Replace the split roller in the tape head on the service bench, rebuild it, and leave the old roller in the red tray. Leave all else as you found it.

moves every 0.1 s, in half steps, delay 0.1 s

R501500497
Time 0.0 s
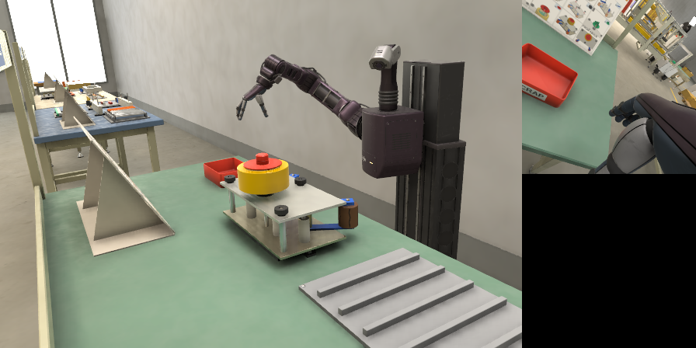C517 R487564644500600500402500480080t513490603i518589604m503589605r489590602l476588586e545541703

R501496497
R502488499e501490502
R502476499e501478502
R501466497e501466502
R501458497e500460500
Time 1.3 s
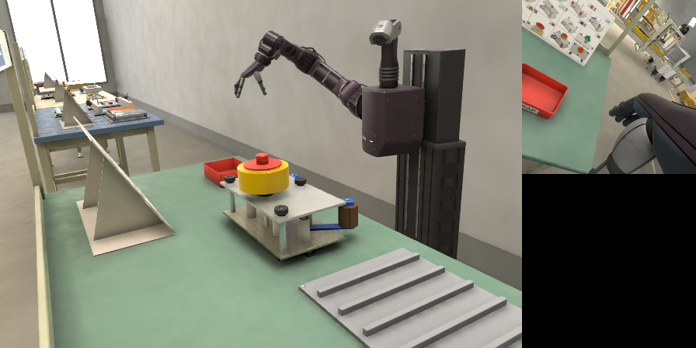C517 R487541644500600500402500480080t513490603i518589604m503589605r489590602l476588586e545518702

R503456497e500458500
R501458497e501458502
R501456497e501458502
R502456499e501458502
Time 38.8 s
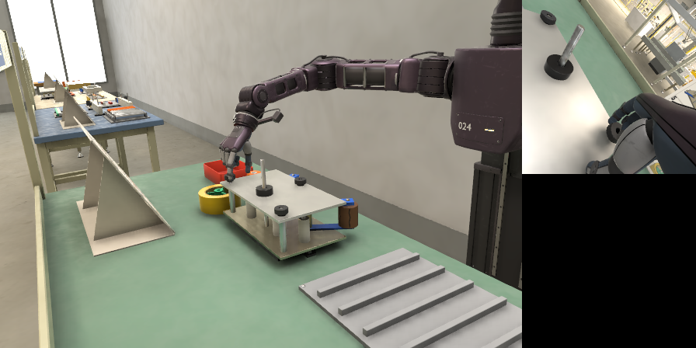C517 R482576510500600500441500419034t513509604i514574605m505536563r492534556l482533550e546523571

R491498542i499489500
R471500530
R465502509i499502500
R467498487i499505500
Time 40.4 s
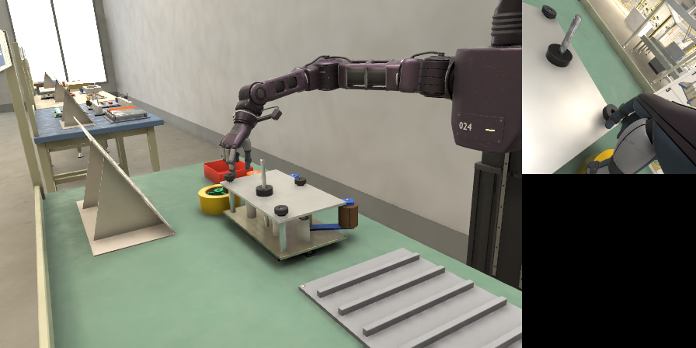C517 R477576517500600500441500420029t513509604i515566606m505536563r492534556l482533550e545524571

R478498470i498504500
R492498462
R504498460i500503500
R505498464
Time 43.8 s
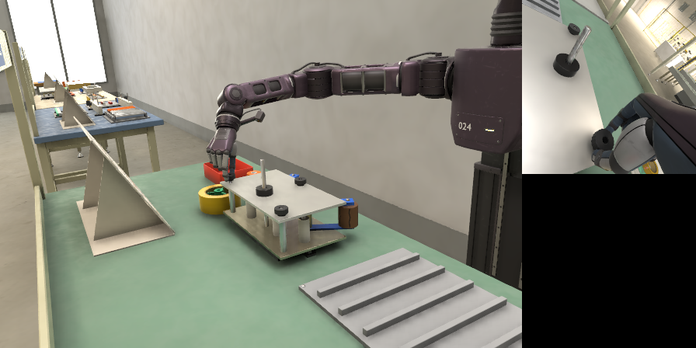C517 R473576506500600500473500404012t513522604i512556605m505537554r492533549l482533544e538527557

R504492500500488500500
R503480501
R503468503501502502500
R507460506501506502500e505474513
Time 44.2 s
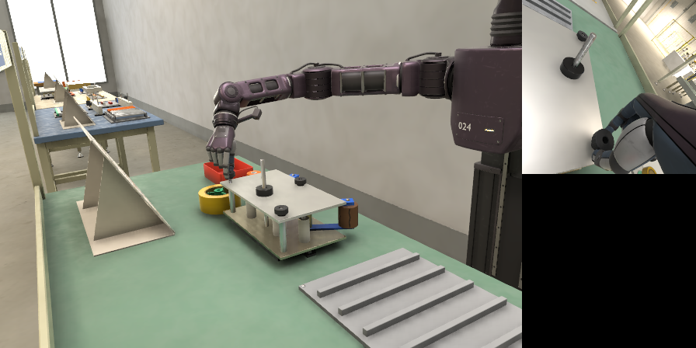C517 R473574506500600500480500402012t513522604i512556605m505538553r491534548l482534543e537528554

R517470521500512500500
R532490550500520500500
R546512574500524500500
R553524587500524500500
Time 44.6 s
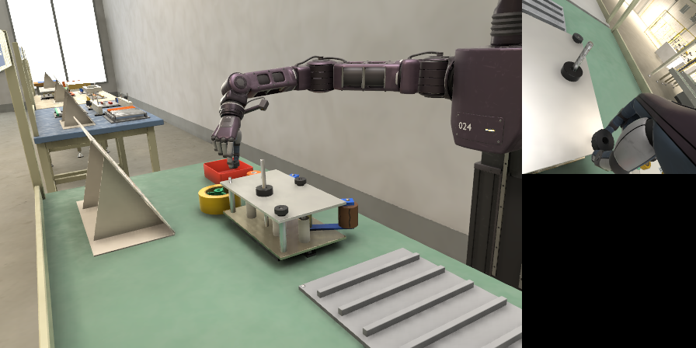C517 R479571516500600501467500406012t513522604i512556605m505538553r491534548l482534543e544524568

R555530586500524500500
R552530585500524500500
R553530587499524498500
R553530587499524498500
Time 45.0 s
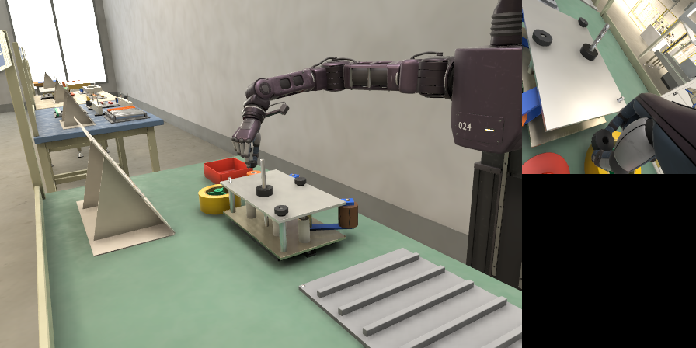C517 R490577534500600500451500413012t513522604i512556605m505538553r491534548l482534543e558527586

R553530587500524500500
R553532587502524499500
R550532586502524499500
R550532586499524498500e575508538
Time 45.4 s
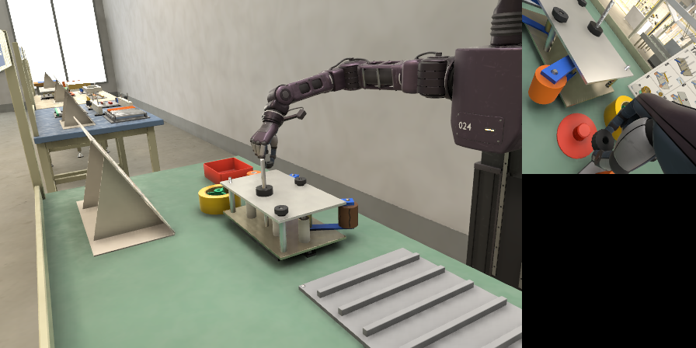C517 R501584552500600501436500423012t513522604i512556605m505538553r491534548l482534543e574528597

R547540578499524498500e569508529
R536556561500524500500e548506518
R523566538500522500500e520502507
R511566517502516499500e502504499
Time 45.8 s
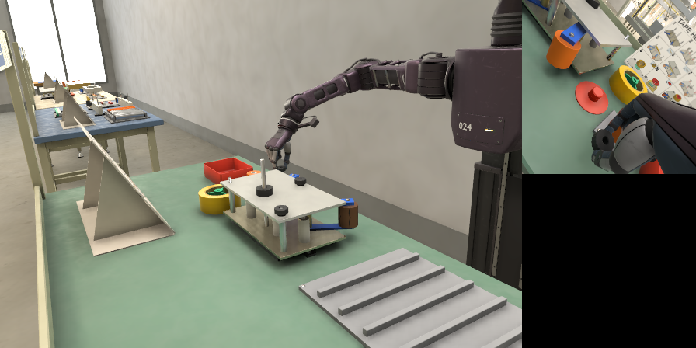C517 R509595566500600500424500435012t513522604i512556605m505538553r491534548l482534543e585529601

R503554503502508499500e490506495
R499536498e485502495
R501522497
hold
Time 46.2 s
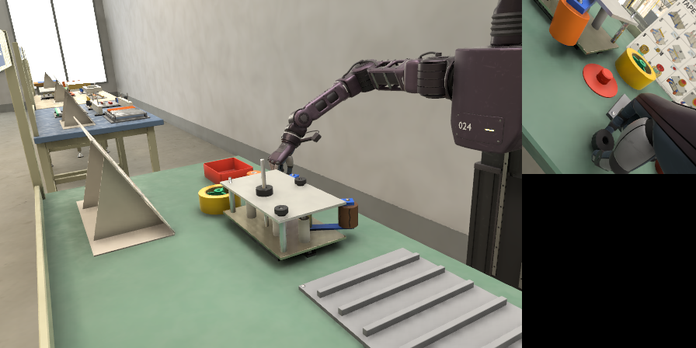C517 R509604567501600500422501438012t513522604i512556605m505538553r491534548l482534543e582530600

hold
hold
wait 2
R498500494
hold
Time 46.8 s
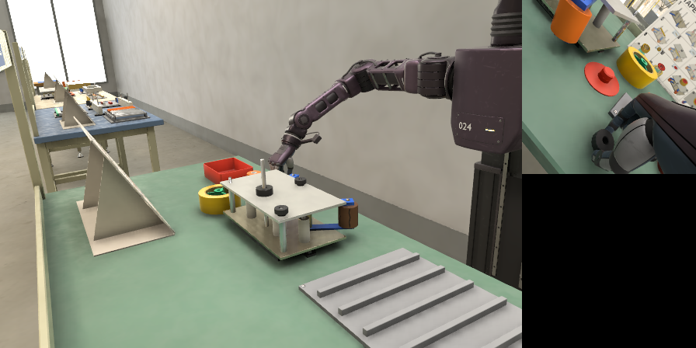C517 R509604567500600500422500438012t513522604i512556605m505538553r491534548l482534543e582530600

hold
hold
R501498497t500508498i501491498r500501500l500501500
R500496496t500501500i500498500r500501500l500501500
Rt500498500i500502500r500499500l500499500
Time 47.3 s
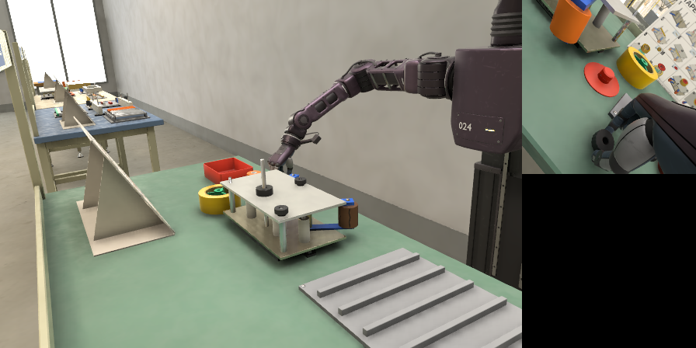C517 R509604566500600500422500438013t513521604i512556605m505538553r491535548l482534543e582530600

R501494497t500496500i500504500r500499500l500499500
R501480497t500493500i500508500m500500501r500499501l500499501
R502464495500498500500t500489500i500513500m500499505r500500503l500500503
R504446477500490500500t500491500i500510500m500500505
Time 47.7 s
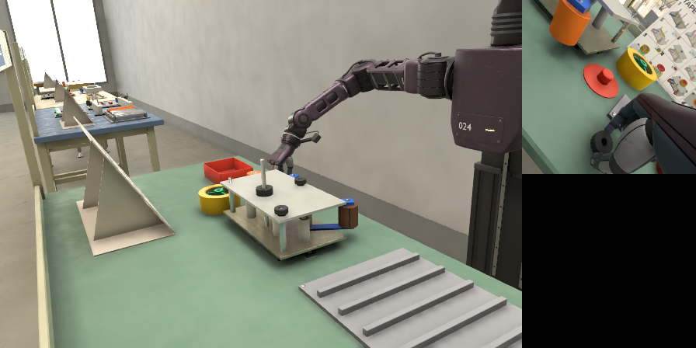C517 R509601566500600500422500438022t513516604i512562606m505537553r492534548l482533544e583529601

R506436455500484500500t500495500i500505500m500500505r500500505l501499504
R507434431500482500500m500500505
R511438417500480500500r500500503l501500503
R510440410500480500500m500500503r500500502l500500501
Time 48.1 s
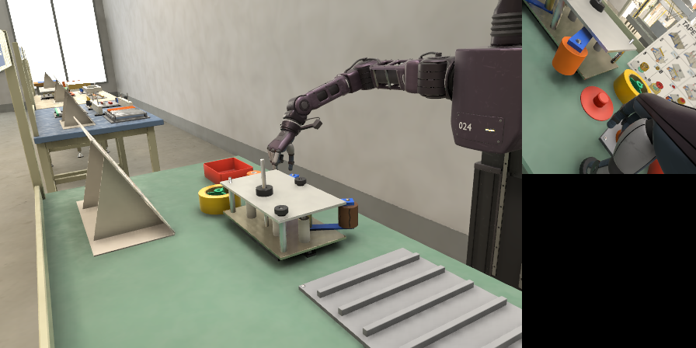C517 R510589556500600500429500429032t512509604i512570606m505537560r492534553l482532548e583528601

R510442408500480500500l500500501
R511446408500478500500m500500501r500500501l500500501
R513450405500478500500
R513456401499480498500
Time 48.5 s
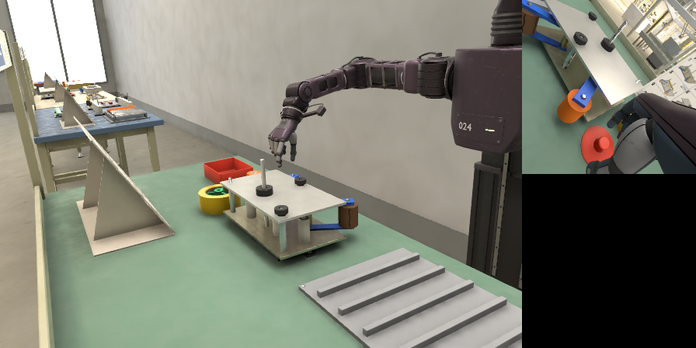C517 R512577537500600501441500419032t512509604i512570606m505537562r492534555l482533550e575527597

R512462399499480498500
R512470397500478500500
R513476396500478500500
R513482394500480500500
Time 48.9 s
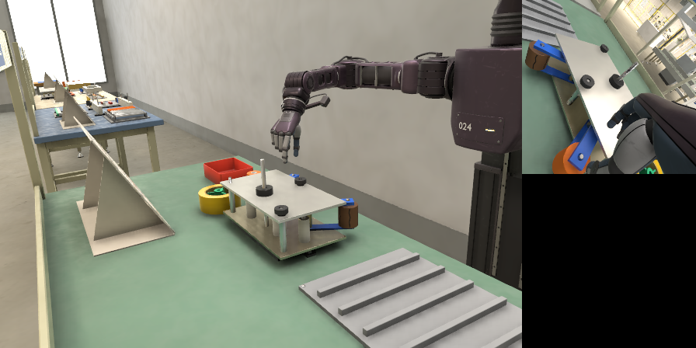C517 R514570516500600501454501411032t512509604i512570606m505537562r492534555l482533550e561527589

R513488396498480501500
R511500408498480501500
R510514425500482500500
R507528457500488500500
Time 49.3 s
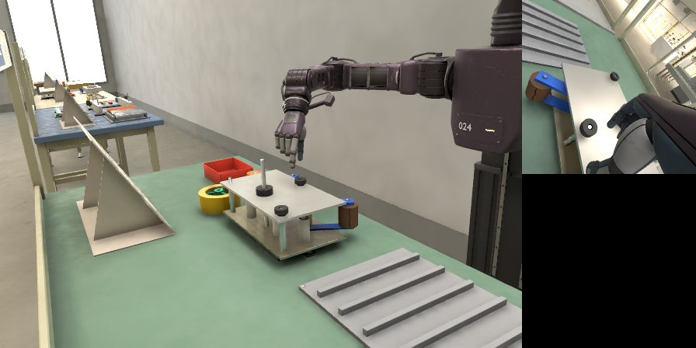C517 R516568496500600501467501406032t512509604i512570606m505537562r492534555l482533550e550527577

R504538483498494501500
R502538499498498501500
R503534501
R502520499e499486503
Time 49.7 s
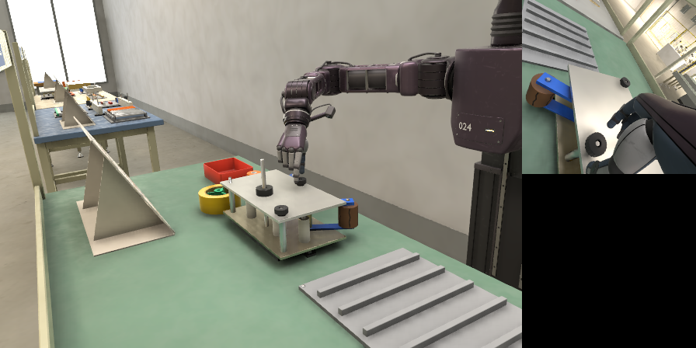C517 R517575492500600500471500404032t512509604i512570606m505537562r492534555l482533550e549529575

hold
hold
hold
hold
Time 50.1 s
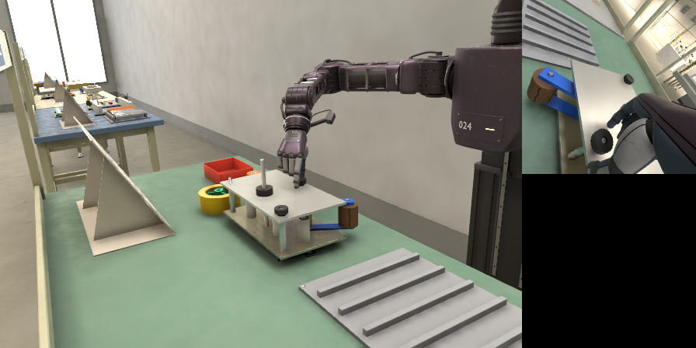C517 R517578492500600500471500404032t512509604i512570606m505537562r492534555l482533550e548527575

hold
hold
R504500500
hold
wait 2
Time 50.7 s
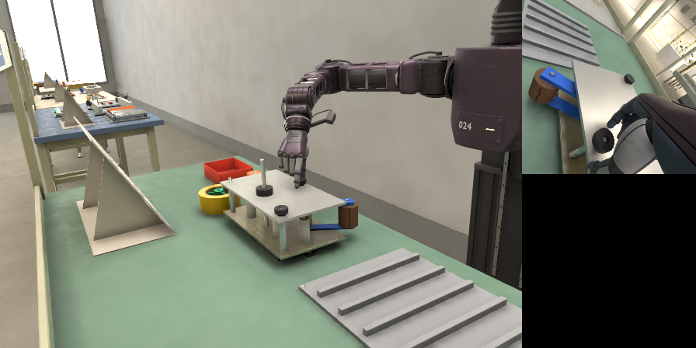C517 R517578493500600500471500404032t512509604i512570606m505537562r492534555l482533550e549527576

R521496515
R537494535
R536494542
R520498540
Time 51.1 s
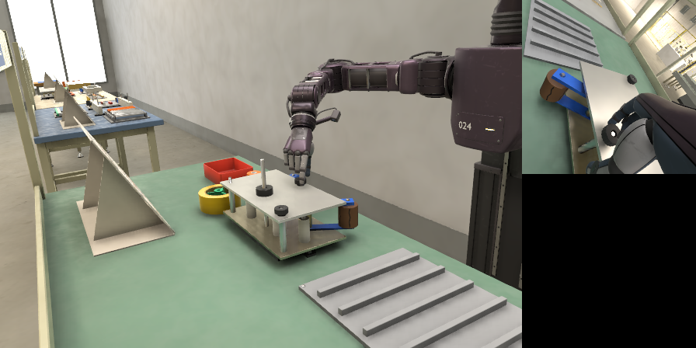C517 R522577498500600500471500404036t512509604i512578605m505537562r492534555l482533550e554527581

R497500537i500490500
R477500535i499487500
R461500521i496485499
R449500502i493487499
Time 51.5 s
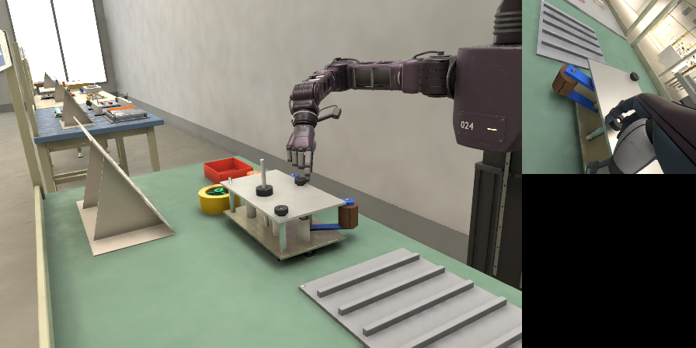C517 R520577504500600500472500404031t513509604i515567605m505537562r492534555l482533550e557527584

R463502478
R486498463i499503501
R509496462i500506501
R525498469
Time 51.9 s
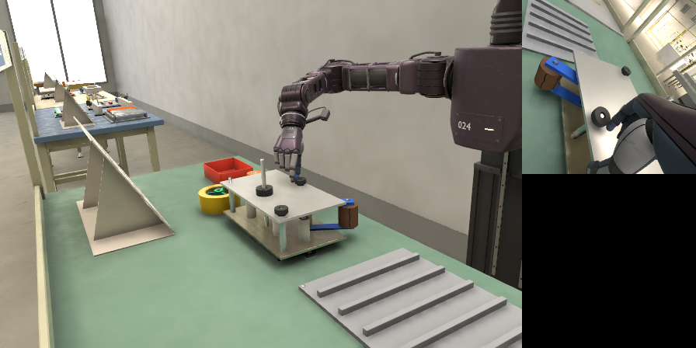C517 R515577499500600501471501404030t512509604i511566605m505537562r492534555l482533550e552527579

R537500484i501504500
R544498498i502500500
R538498520i503497500
R524498534i503493500
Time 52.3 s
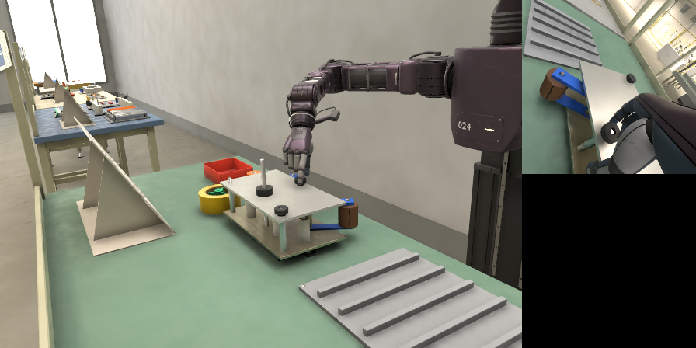C517 R522577498500600500471500404036t512509604i512578605m505537562r492534555l482533550e554527581

R500500539i502489501
R480500536i500486501
R461502521i498486500
R451502502i495491499
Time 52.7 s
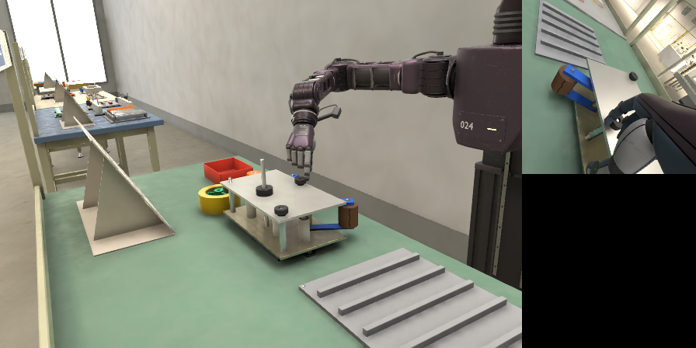C517 R520576504500600500472500404030t513509604i516566606m505537562r492534555l482533550e557527584

R468502478i498500500
R488498464i498505500
R510496464
R525498469i499505500
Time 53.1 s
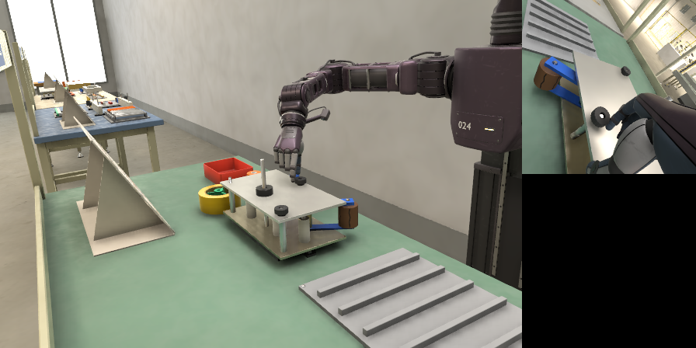C517 R515577499500600500471500404030t512509604i512566605m505537562r492534555l482533550e552528579

R538498483i500505500
R547498499i502502500
R538498520i502498501
R522500534i502494501
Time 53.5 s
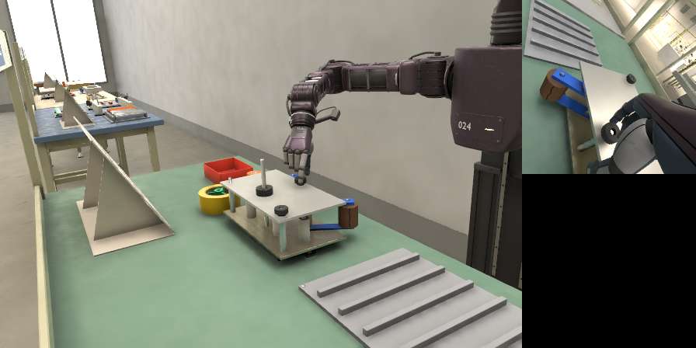C517 R522576498500600500471500404036t512509604i512578605m505537562r492534555l482533550e554528581

R500500539i501490501
R480500536i500486501
R461500521i498485500
R451502506i494485499
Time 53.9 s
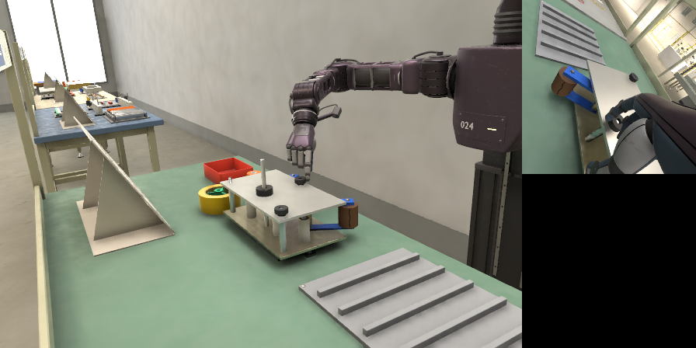C517 R521576504500600500473500404031t513509604i518567606m505537562r492534555l482533550e557528584

R459504482i495495499
R483502466i497502500
R509498462i498506500e480490482
R526496468e487490490
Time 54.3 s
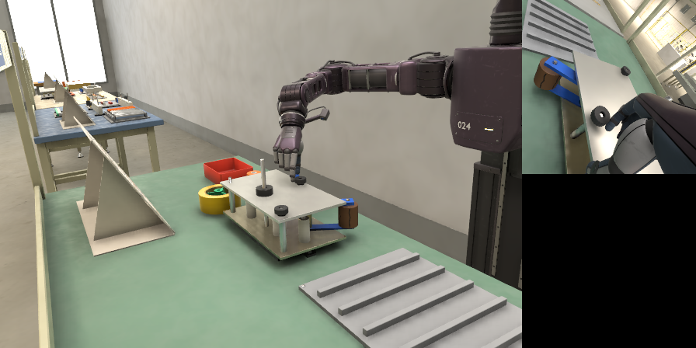C517 R515577499500600500471500404029t512509604i512565605m505537562r492534555l482533550e552527579

R538496483i501506500e501494504
R547498499e513500516
R538498520
R522498534i502494501
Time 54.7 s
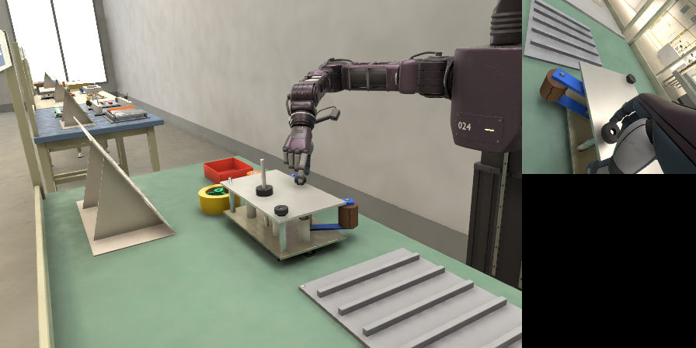C517 R521576497500600500471500404035t512509604i512577604m505537562r492534555l482533550e552526580

R500500539i501490501
R480500536i499487501
R461500521i497485501
R450502504i493485500
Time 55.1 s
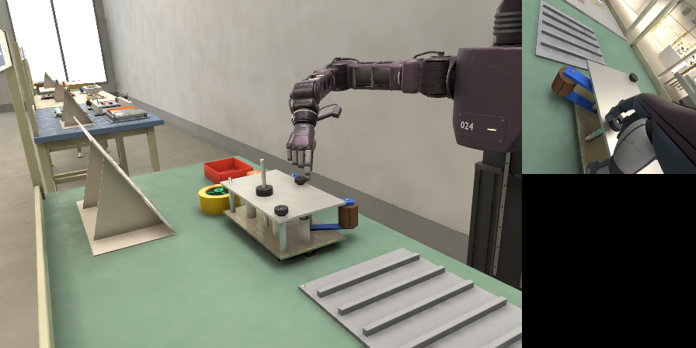C517 R521576504500600500472500404031t513509604i518568606m505537562r492534555l482533550e557527584

R459504482i494495499
R483502466i498502499
R509496462i499506500
R526496468i500506500
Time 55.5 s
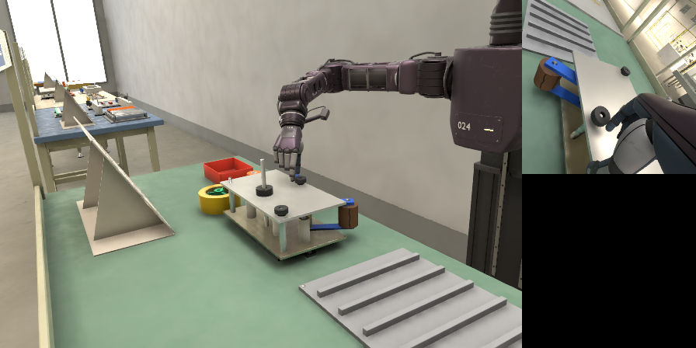C517 R515576499500600501471501404029t512509604i512565605m505537562r492534555l482533550e552527579

R539498485i501505500
R545498500i502501500
R538498520i503497501
R522498534i502493501
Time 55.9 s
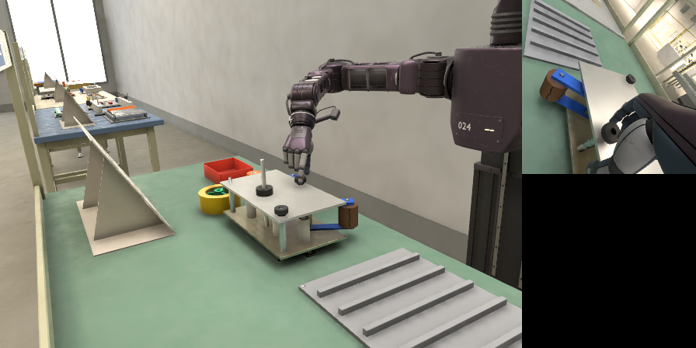C517 R521576497500600500471500404035t512509604i512577605m505537562r492534555l482533550e552527580

R500500539i501490501
R480500536i499487500
R461502521i497486500
R450502504i494487499
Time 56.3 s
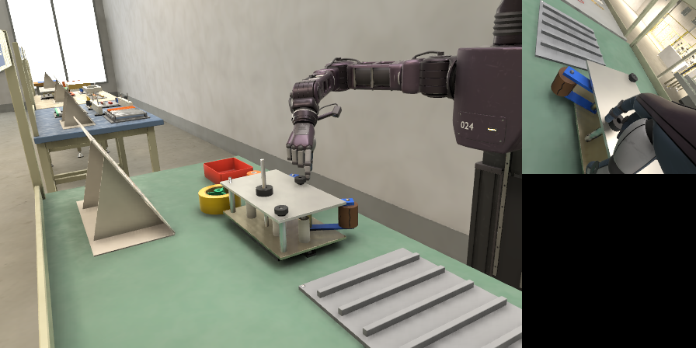C517 R520576504500600500472500404030t513509604i516567605m505537562r492534555l482533550e557527584

R462504480i496496500
R486500465i498502500
R510496464i499506500
R523496470i500506500
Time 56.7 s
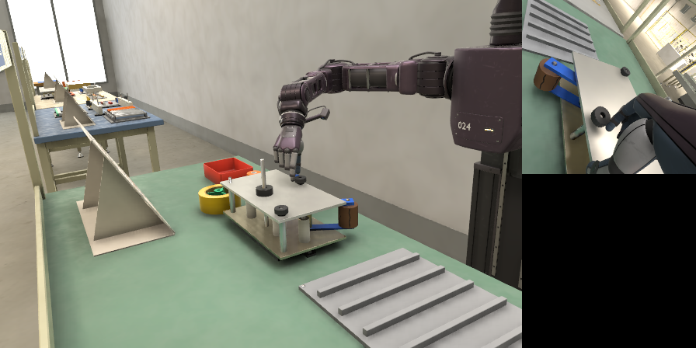C517 R515576499500600501471501404029t512509604i512565605m505537562r492534555l482533550e552527579

R523498481i501506500
hold
Ri502500500
Ri502498501
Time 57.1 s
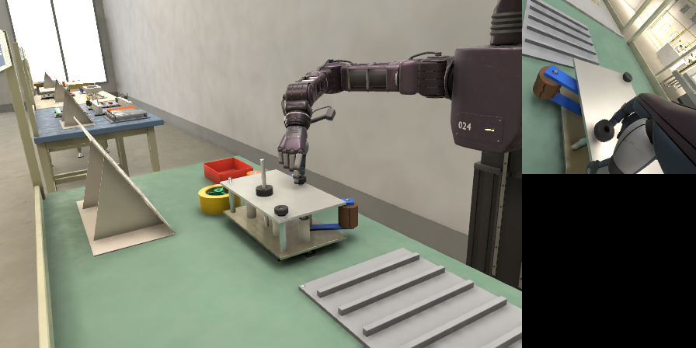C517 R518576496500600500471500404033t512509604i512573605m505537562r492534555l482533550e551527579

hold
Ri501496500
R504500500
R518500502i500495500
R533500509i500494500
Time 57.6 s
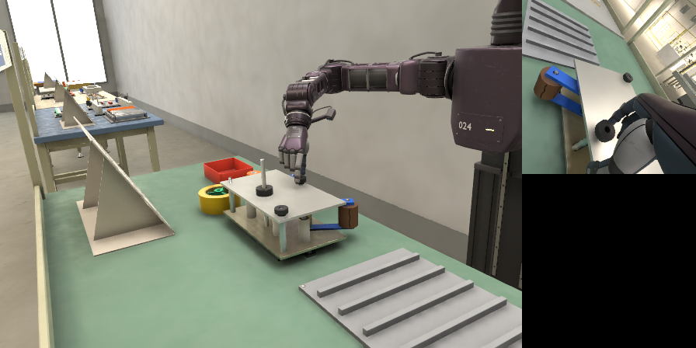C517 R518576496500600500471500404034t512509604i513573605m505537562r492534555l482533550e552527579

R534498521
R522498534i501490500
R498500539i500487500
R477500535i499487500
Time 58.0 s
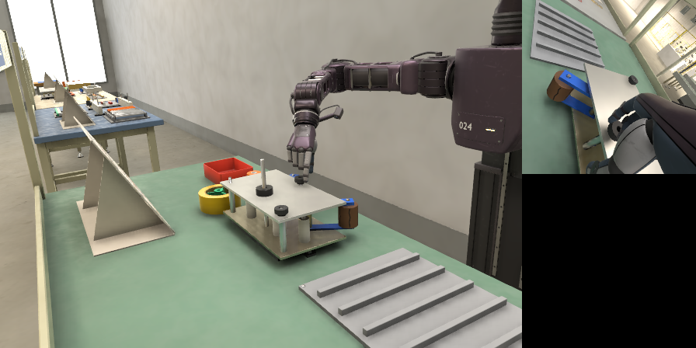C517 R523576500500600500472500404034t512509604i515573605m505537562r492534555l482533550e556527584

R460500518i497492500
R462500495i499501500
R473500474i499505500
R486500465i499506500
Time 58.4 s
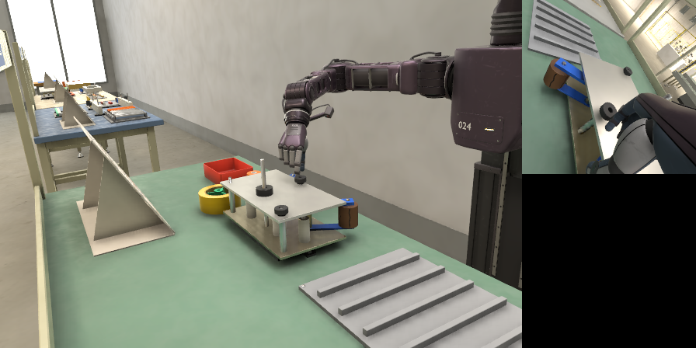C517 R517576504500600500471500404029t512509604i513564605m505537562r492534555l482533550e555528583

R506498466
R525498471i500504500
R538498483
R544498498i502500500
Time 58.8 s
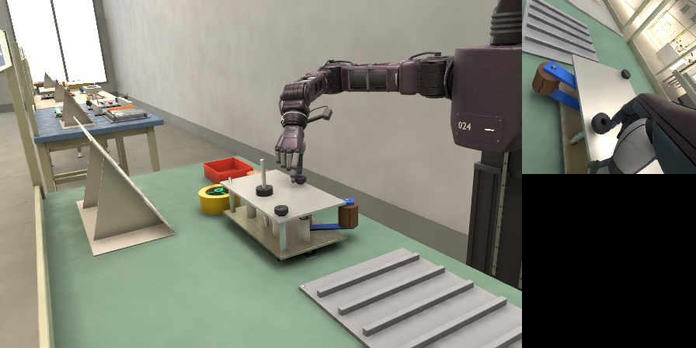C517 R517576497500600500471500404033t512509604i511573605m505537562r492534555l482533550e552528579

R537498518i503496501
R522500534i503493501
R500500539i501490501
R480500536i499487500
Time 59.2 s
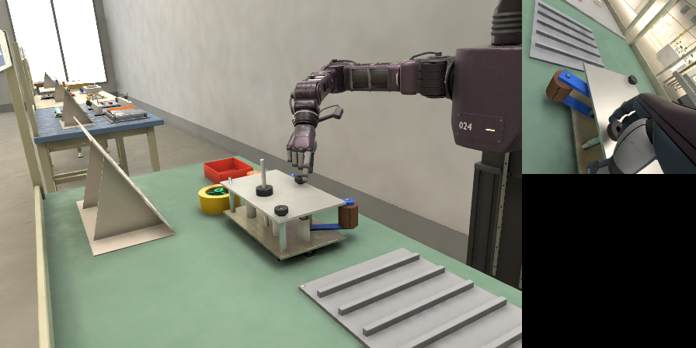C517 R523576500500600500472500404036t513509604i516578605m505537562r492534555l482533550e556528584

R461500521i498486500
R453502501i497494499
R470502477i498501500
R486498465i498504500
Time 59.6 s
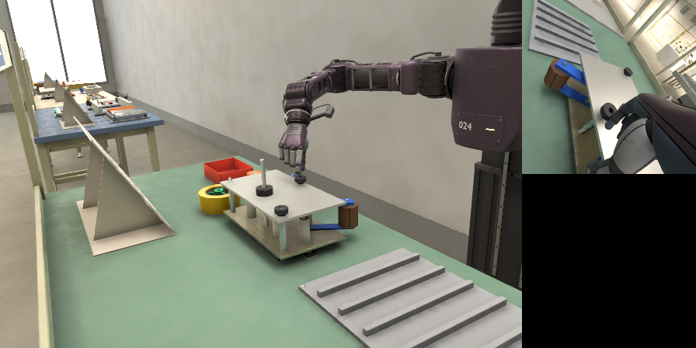C517 R516576503500600500471500404029t512509604i514564605m505537562r492534555l482533550e554528582

R506496461i499505500
R516498464
R515500466i500502500
R508500471
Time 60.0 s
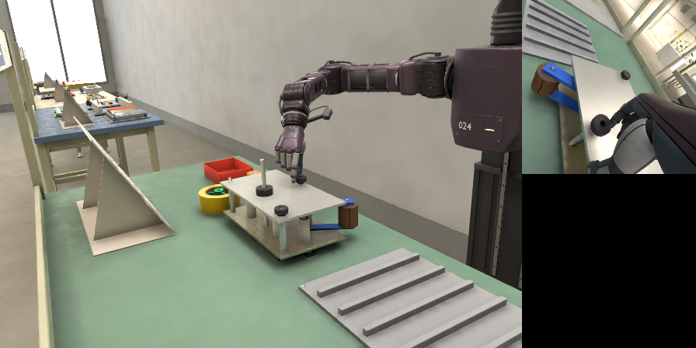C517 R516576496500600500471500404032t512509604i513570605m505537562r492534555l482533550e550528577

R503500480i500500501
Ri500499500
hold
hold
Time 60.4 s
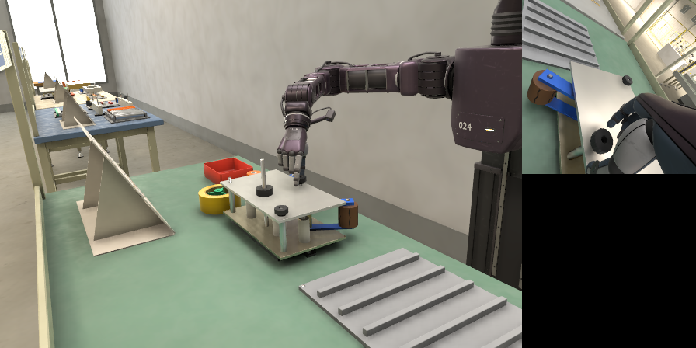C517 R517576493500600500471500404032t512509604i512570605m505537562r492534555l482533550e549528576

hold
Rt500505500i500495500
hold
Rt500505500i500495500
Rt500504500i500495500
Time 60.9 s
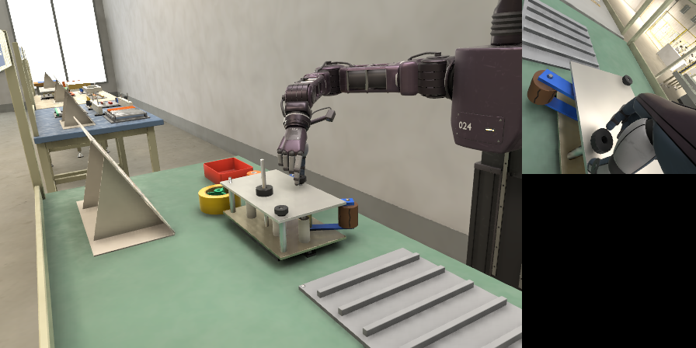C517 R517576493500600500471500404025t513513604i512565605m505537562r492534555l482533550e549528576

Rt500504500i500495500
Rt500504500i500495500
Rt500504500i500495500
Rt500504500i500495500
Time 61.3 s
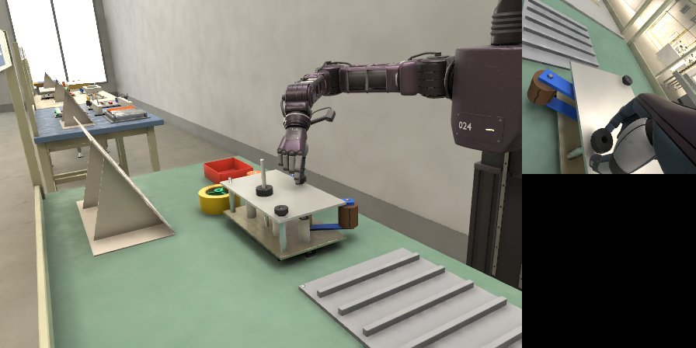C517 R517576493500600500471500404018t513518605i513559605m505537562r492534555l482533550e549528576

Rt500504500i500495500
Rt500504500i500500499
Rt500505500i500501500
Rt500502499i501496499
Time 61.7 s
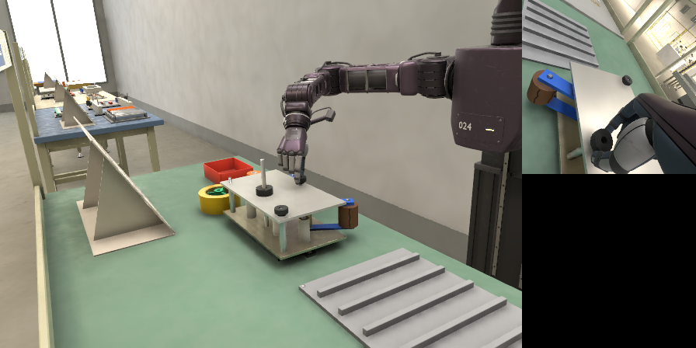C517 R517576493500600500471500404014t513521605i512558605m505537562r492534555l482533550e549528576

Rt500506498i501489498m500500498r500500499l500500499
Ri501488498m500500497r500500497l501500498
R502500499500496500500i501490498
R502500499500492500500t501507499m500500497l501500498
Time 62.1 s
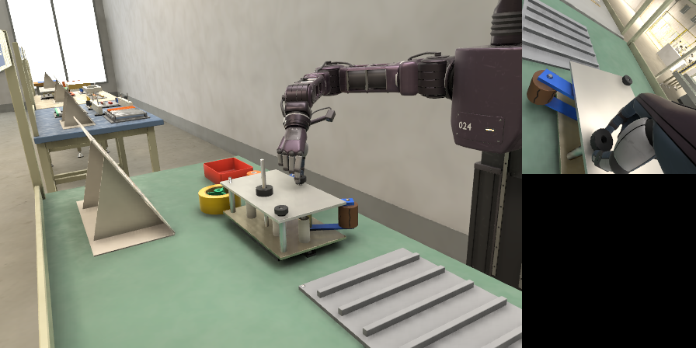C517 R517576492500600500471500404013t513522604i512557605m505537560r492534553l482533549e549528576

R504500499500484500500r500500498l500500498
R504498499500476500500t501508499i501490498m500500497r500500498
R502498499500472500500t501508498r500500498l500500498
R502498499500468500500i502489497m500500497r500500498
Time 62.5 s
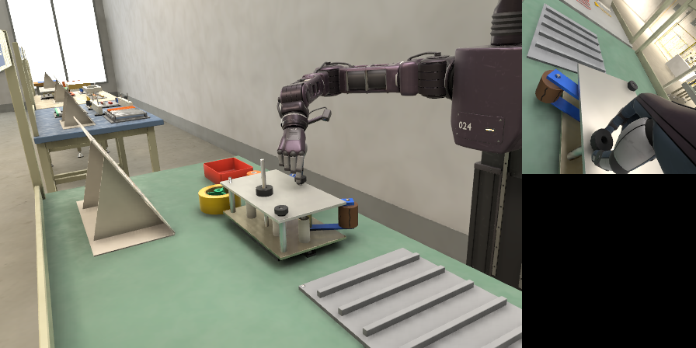C517 R517576492500600500487500401012t513522604i512557606m505537557r492534551l482533546e548529574

R503498501500468500500t501509498r500500498l501501498
R503500501500468500500m500500498r500501498
R504500500500472500500t501509498i502488497m500501498l500501499
R504498500500480500500t501510497i502486496l500501499
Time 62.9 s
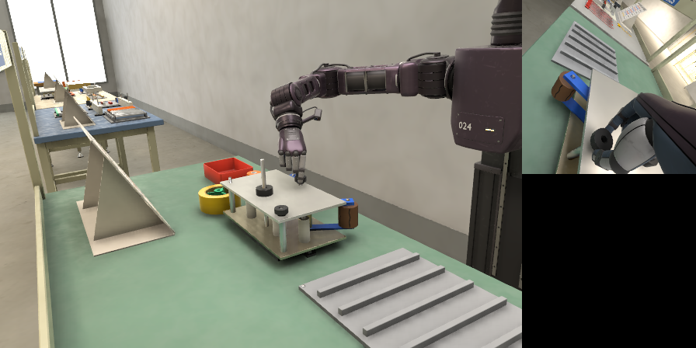C517 R517576492500600500507500400012t513522604i513557605m505537554r492534549l483534544e547530573

R503492501502488499500t501512497i502485496r500501499
R502482499m500500499l500501499
R503470501500502500500
R502462506500510500500t501509498i501487497r499501499
